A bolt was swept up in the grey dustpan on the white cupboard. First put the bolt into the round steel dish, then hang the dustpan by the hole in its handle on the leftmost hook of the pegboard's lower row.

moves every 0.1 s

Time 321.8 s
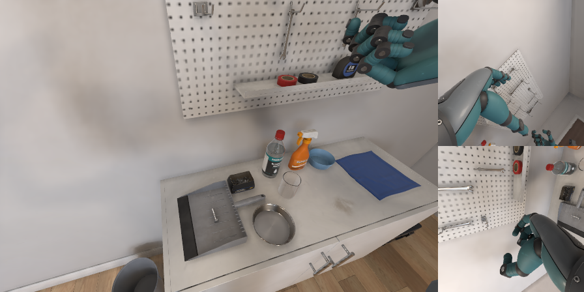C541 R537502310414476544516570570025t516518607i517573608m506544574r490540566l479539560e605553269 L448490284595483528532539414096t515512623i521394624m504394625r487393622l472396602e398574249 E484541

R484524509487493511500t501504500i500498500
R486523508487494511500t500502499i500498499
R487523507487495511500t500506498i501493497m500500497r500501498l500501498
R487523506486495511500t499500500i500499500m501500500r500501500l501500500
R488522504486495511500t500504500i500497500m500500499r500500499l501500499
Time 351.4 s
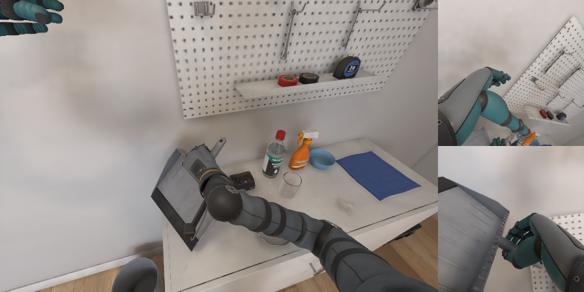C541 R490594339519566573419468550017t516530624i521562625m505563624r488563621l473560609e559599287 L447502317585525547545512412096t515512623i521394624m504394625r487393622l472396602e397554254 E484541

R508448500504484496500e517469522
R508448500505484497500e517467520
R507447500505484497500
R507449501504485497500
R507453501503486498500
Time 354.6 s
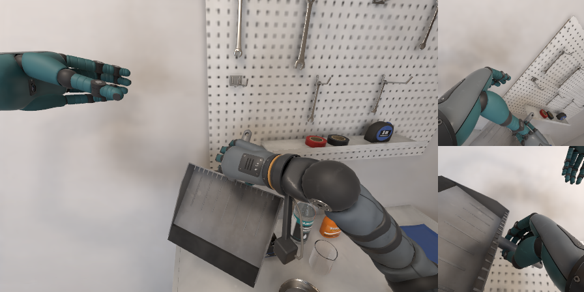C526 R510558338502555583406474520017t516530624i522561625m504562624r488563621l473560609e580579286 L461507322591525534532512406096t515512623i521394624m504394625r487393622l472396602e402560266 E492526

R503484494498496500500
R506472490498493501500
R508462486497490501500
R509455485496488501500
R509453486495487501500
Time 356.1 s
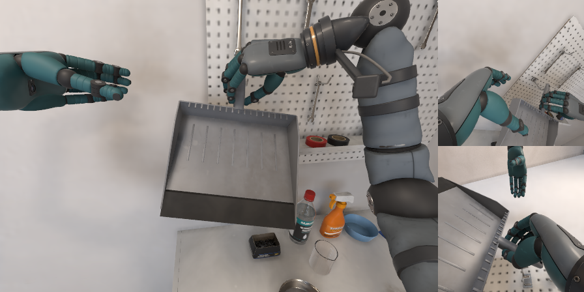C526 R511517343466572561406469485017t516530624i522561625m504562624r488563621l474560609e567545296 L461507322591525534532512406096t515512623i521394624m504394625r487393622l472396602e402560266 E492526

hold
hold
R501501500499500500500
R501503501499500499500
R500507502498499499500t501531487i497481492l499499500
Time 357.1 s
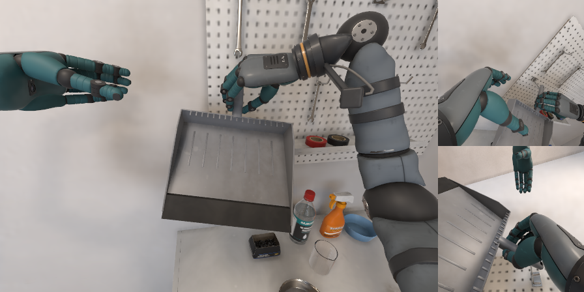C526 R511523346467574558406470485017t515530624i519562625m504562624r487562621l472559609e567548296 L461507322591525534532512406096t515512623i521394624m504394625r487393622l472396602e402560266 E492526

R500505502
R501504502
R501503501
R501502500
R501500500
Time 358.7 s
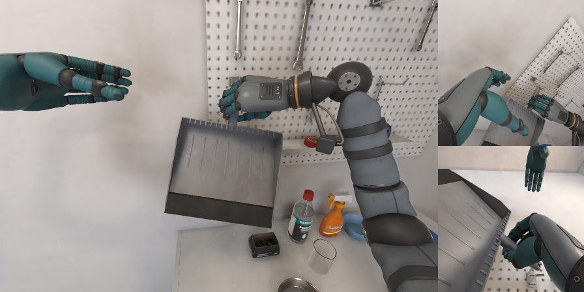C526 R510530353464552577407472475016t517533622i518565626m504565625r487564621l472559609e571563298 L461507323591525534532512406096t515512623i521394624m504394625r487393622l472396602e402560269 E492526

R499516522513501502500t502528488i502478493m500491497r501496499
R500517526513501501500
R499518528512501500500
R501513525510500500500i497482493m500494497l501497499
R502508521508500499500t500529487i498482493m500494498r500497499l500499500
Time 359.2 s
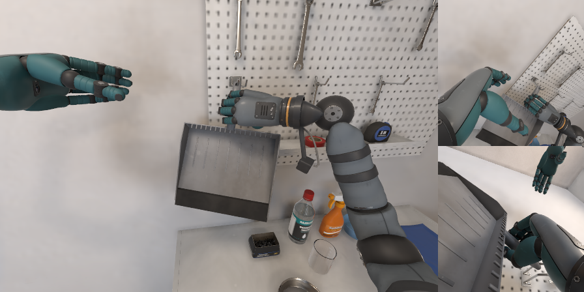C526 R509533360463528588408478468011t519534622i522560625m504560624r488562621l472561608e571574295 L461507323591525534532512406096t515512623i521394624m504394625r487393622l472396602e402560268 E492526

R503507521505500498500
R503506521503500498500
R502505518500501498500t500529487l499501501
R502504515498501499500
hold
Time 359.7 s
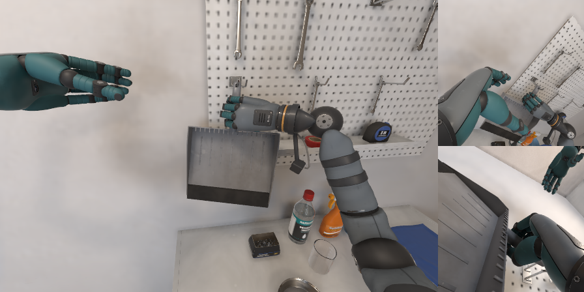C526 R510536367463518591407485466000t518546619i522554623m504556622r488560620l473564609e569576294 L461507323591525534532512406096t515512623i521394624m504394625r487393622l472396602e402560267 E492526

Rt501515494i498486495m500496499r500499500l501495499
R500497493499500499500t502516492i497485494l500499500
Ri497484493r500499500
R501498495t503518491i498483493m501497500
Ri501482492r500499500
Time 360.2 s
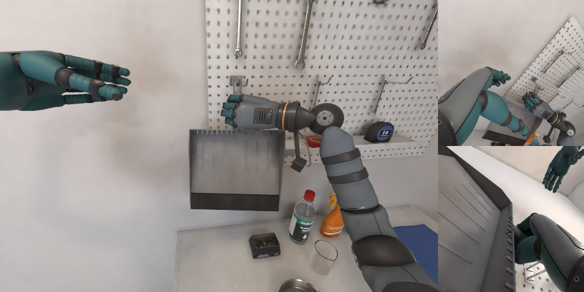C526 R510535366463520591407485466000t515548619i518555625m504553622r488559620l473562609e569575294 L461507321591525534532512406096t515512623i521394624m504394625r487393622l472396602e402560266 E492526

R500500500i501481492m500497499
Rt503519490i499481492m500496498r500499500l500499500
hold
R500500498502500501500t503520490r500499500
R499500500503500502500i500480491m500497499
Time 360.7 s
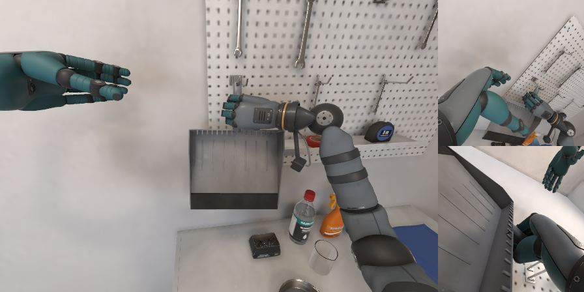C526 R510535367463520591407485466000t515548619i519555625m504551622r488558620l473562609e569575293 L461507322591525534532512406096t515512623i521394624m504394625r487393622l472396602e402560266 E492526

R498500504505500503500r500499500
R497501507508499504500t504521489i501479491m500496499
R497501508509499504500r500499500l499499500
R497500508509499504500
R497500507508498504500i500478490m501496498r500499500
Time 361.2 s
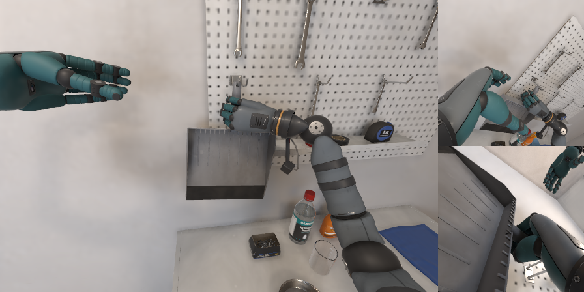C526 R508536371461506592409484462000t515548620i519554626m504551623r488556620l472562609e565579293 L461507322591525534532512406096t515512623i521394624m504394625r487393622l472396602e402560266 E492526

R498500507507499503500t504522488
R499500504506499502500r500499500l500499500
R499500502504499502500
Rr500499500
Rl501498500
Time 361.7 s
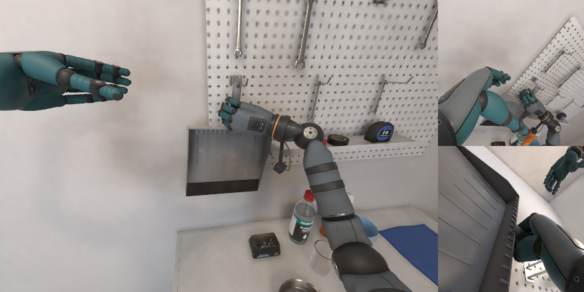C526 R507535374458495591411484458000t515549620i521554626m505551623r488555620l472561609e562581294 L461507322591525534532512406096t515512623i521394624m504394625r487393622l472396602e402560266 E492526

R501500498t504521488i498479490m500495497r500499500
hold
R500499498r500499500l500499500
Ri497479491m500495498l500499500
Rr500499500
Rr500499500l500499500
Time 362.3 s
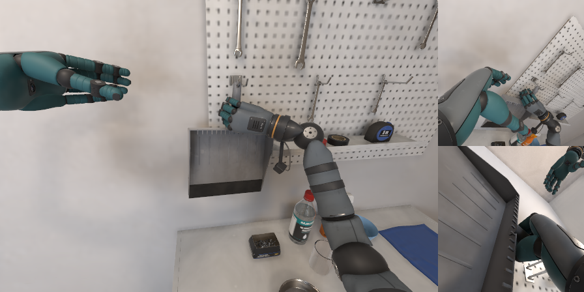C526 R507535374459495591411484458000t515549620i522553626m504551623r488554620l472559609e562581294 L461507322591525534532512406096t515512623i521394624m504394625r487393622l472396602e402560266 E492526

Rt504522488i497479490
Rt504520489i497481491m500496498r500501500
Rt502503498i499496497m500507501r499510502l499506501
Rt501477504i501518501m500521503r499523502l499520502
Rt500464505i499530500m499532502r500527501l500525500
Rt500466505i500524501m500526501l500517500
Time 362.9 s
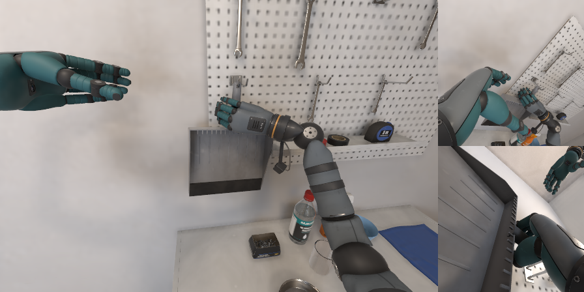C526 R507535374459495591411484458021t516532624i522567627m504569626r487573622l471575611e562581294 L461507322591525534532512406096t515512623i521394624m504394625r487393622l472396602e402560266 E492526

Rt499477501i499517499r500512499l501511498
Rt500490499i499507499m501505500
Rm500502500
hold
Rl500501500
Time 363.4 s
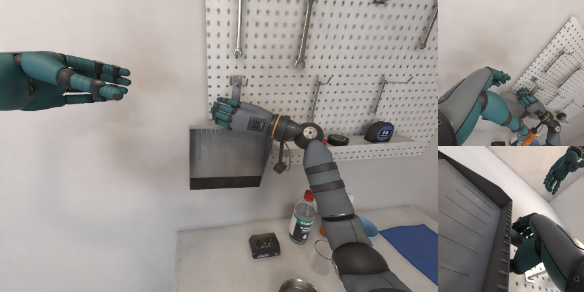C526 R507535374459495591411484458059t515510624i521584626m504584626r487585621l472586609e562581294 L461507322591525534532512406096t515512623i521394624m504394625r487393622l472396602e402560266 E492526

hold
R501500498
hold
R502499496
R502499495
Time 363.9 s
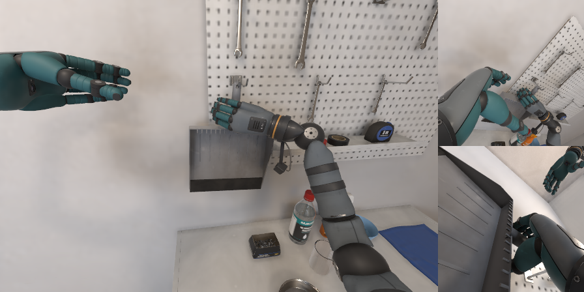C526 R507535374459495591411484458060t515510624i521584626m504584626r487585621l472587609e563581294 L461507322591525534532512406096t515512623i521394624m504394625r487393622l472396602e402560266 E492526

R503499494
R505499491
R507498485
R509497479
R512497476
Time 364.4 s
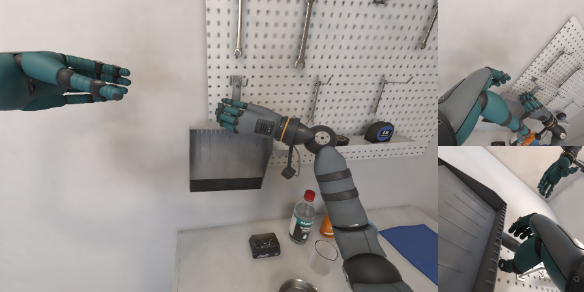C526 R510535368459495591410484459060t515510624i521584626m504584626r487585621l472587609e567584291 L461507322591525534532512406096t515512623i521394624m504394625r487393622l472396602e402560266 E492526

R513497474
R514497470
R515497465
R518496461
R519496459
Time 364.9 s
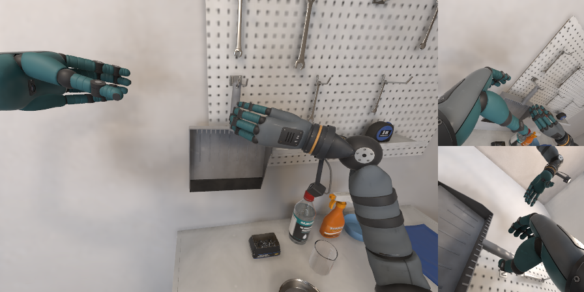C526 R519533348459494591410484459060t515510624i521584626m504584626r487585621l472587609e577589283 L461507322591525534532512406096t515512623i521394624m504394625r487393622l472396602e402560266 E492526

R517496462
R514497469
R510498479
R506498487
R502499494
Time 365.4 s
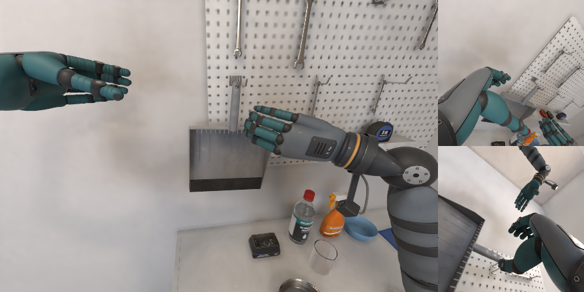C526 R524532336459495591411483458060t515510624i521584626m504584626r487585621l472587609e585591276 L461507322591525534532512406096t515512623i521394624m504394625r487393622l472396602e402560266 E492526

hold
hold
hold
hold
hold
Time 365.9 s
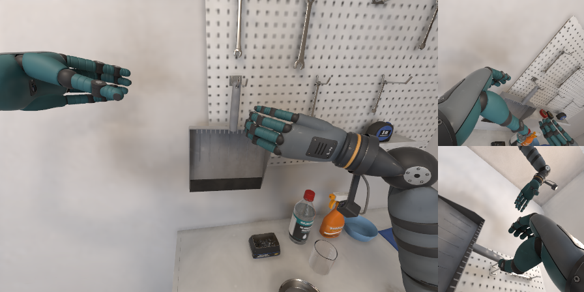C526 R524532336459495591411484458060t515510624i521584626m504584626r487585621l472587609e585591276 L461507322591525534532512406096t515512623i521394624m504394625r487393622l472396602e402560266 E492526

hold
hold
hold
hold
hold
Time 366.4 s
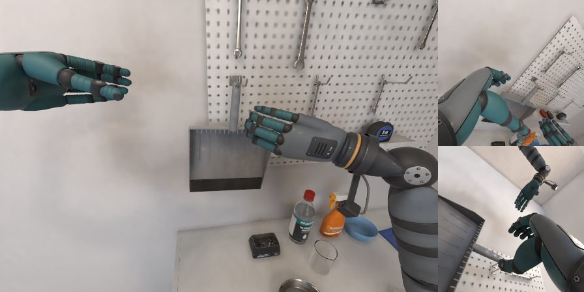C526 R524532336459495591411484458060t515510624i521584626m504584626r487585621l472587609e585591276 L461507322591525534532512406096t515512623i521394624m504394625r487393622l472396602e402560266 E492526

done
